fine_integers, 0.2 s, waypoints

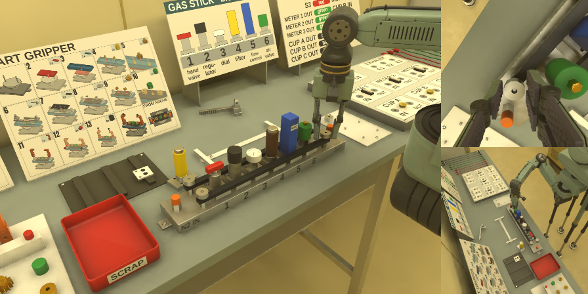R 565 -168 76, 0 0 -100, 78 62 0, 28. Base. Camera 96 460 526, 69 -47 -55, -58 -81 -4
56480,-16827,7610,-13655,-28288,3,2826,0,0,0

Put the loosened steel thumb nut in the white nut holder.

56465,-16828,7611,-19949,-24265,-2,2829,-11,-7,0
